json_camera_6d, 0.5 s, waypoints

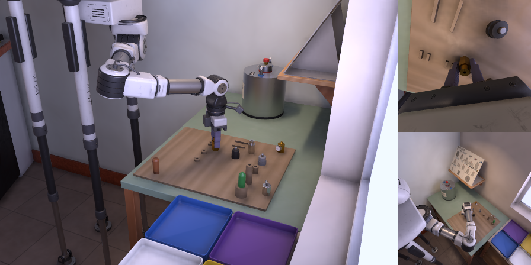R 61 38 1470, 1 89 45, 26 44 -86, 25. Base. Camera 741, 0 -89 -46
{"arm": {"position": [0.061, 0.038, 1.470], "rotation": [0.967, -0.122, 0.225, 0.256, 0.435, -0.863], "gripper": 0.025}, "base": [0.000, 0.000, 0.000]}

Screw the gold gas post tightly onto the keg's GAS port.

{"arm": {"position": [0.098, -0.076, 1.479], "rotation": [0.738, -0.311, 0.599, 0.675, 0.337, -0.657], "gripper": 0.012}, "base": [0.000, 0.000, 0.000]}
